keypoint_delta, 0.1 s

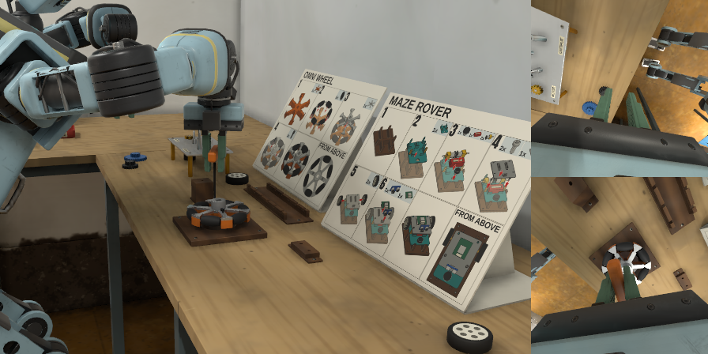R -95 305 1235, 0 100 0, 100 0 -6, 15. L -351 268 1612, 0 100 0, -87 0 -49, 26. Base. Camera 430, 0 26 97, 100 -2 0

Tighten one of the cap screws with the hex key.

R500503500518500509482500492 L501500500 B500500500
